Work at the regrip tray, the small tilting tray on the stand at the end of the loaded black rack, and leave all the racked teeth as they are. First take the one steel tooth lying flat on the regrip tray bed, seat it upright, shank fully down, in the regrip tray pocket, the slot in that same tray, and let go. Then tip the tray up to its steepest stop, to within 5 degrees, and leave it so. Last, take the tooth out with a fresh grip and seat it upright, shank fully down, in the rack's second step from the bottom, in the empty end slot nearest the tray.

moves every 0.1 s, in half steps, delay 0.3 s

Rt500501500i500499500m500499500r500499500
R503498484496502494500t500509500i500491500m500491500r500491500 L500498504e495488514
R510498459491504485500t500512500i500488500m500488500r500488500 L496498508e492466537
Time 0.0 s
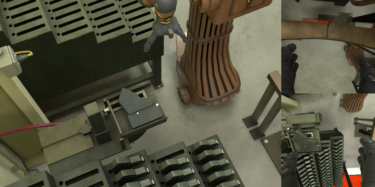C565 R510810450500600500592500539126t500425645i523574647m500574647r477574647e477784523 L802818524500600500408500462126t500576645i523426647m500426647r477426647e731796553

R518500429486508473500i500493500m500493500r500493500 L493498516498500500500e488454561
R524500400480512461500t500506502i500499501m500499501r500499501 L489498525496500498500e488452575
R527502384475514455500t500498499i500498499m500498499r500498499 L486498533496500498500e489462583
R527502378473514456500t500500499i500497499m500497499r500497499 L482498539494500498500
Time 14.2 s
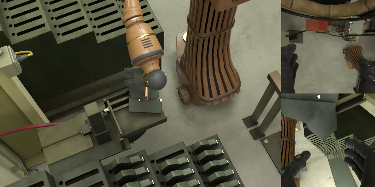C565 R484851438466578553406470483072t500452645i523543646m500543646r477543646e479780486 L788790558507599484408500461126t500576645i523426647m500426647r477426647e729774618

R510532537485486551500t500502500i500499500m500499500r500499500
R508534540483480549500t500502500i500502500m500502500r500502500
R506536538483472545500r500501500
R504536532484464541500
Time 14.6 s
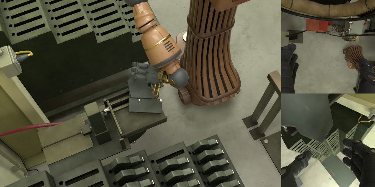C565 R486858445435560546427433484066t500456645i523539647m500540647r477540647e484778481 L788790558507599484408500461126t500576645i523426647m500426647r477426647e729774618

R503536522486460535500
R505538510490456529500
R504538496494452526500
R505540482500452526500
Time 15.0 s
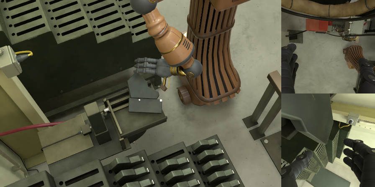C565 R486866452410538521458412480066t500457645i523541646m500541646r477541647e491779474 L788790558507599484408500461126t500576645i523426647m500426647r477426647e729774618

R505532478501460522500
R507522478503470516500
R503512486502482508500
hold
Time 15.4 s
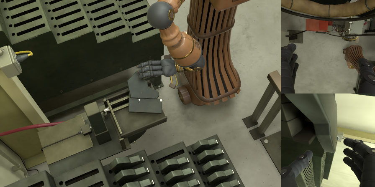C565 R487874450403519486486405473066t500457645i523541646m500541646r477541647e506784461 L788790558507599484408500461126t500576645i523426647m500426647r477426647e729774618

L496498504
R498498504498500500500
L500500500
L502500496
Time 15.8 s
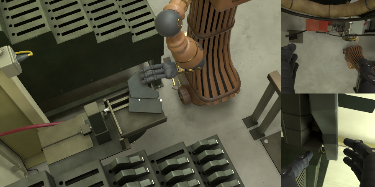C565 R488876447404513476494405471066t500457645i523541646m500541646r477541647e513788456 L788790558507599484408500461126t500576645i523426647m500426647r477426647e729774618

hold
hold
R482498497498502504500
R467500492494502508500
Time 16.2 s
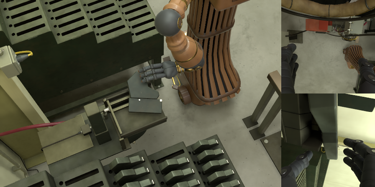C565 R488876447404513476494404471066t500457645i523541646m500541646r477541647e513788456 L788790558507599484408500462126t500576645i523426647m500426647r477426647e729774618

R476500493
R492500496498500502500
hold
hold
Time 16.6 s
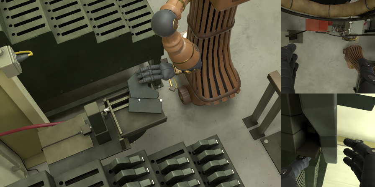C565 R484876446403509477497404474066t500457645i523541646m500541646r477541647e509790457 L788790558507599484408500461126t500576645i523426647m500426647r477426647e729774618

hold
hold
hold
R498500502 L498498500
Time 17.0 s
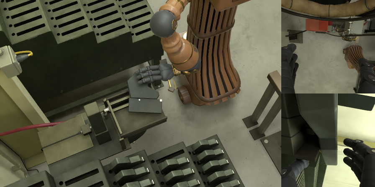C565 R484876445403509477498403474066t500457645i523541646m500541646r477541647e508791457 L788790558507599484408500461126t500576645i523426647m500426647r477426647e729774618

hold
hold
hold
hold
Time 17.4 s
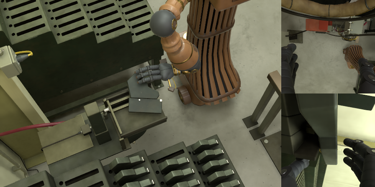C565 R484876446403509476498403474066t500457645i523541646m500541646r477541647e508791457 L788790558507599484408500461126t500576645i523426647m500426647r477426647e729774618

Rt500505501i500499501m500499501r500498501
Rt500524505i500492505m500492505r500492505
Rt500546503i500480508m500480508r500480508
Rt500563492i500474507m500474508r500474507
